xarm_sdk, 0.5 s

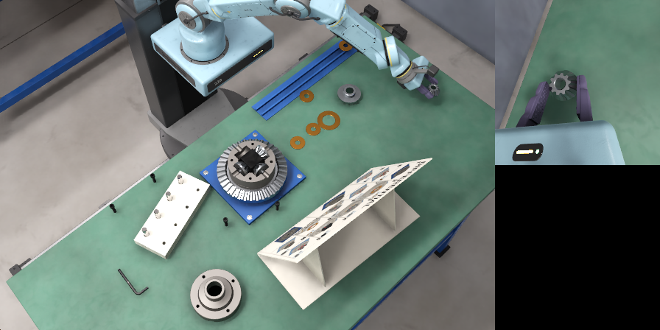R 733 332 60, 72 34 -60, 42 -91 0, 44. Base. Camera 1175 -712 1453, -39 30 -87, 66 75 -4
arm.set_servo_cartesian([732.7, 331.6, 59.6, 179.8, -53.0, 25.0])
arm.set_gripper_position(518)
base.move(0.0, 0.0, 0.0)

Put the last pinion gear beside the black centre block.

arm.set_servo_cartesian([720.9, 300.4, 84.1, 180.7, -47.4, 22.7])
arm.set_gripper_position(405)
base.move(0.0, 0.1, 0.0)
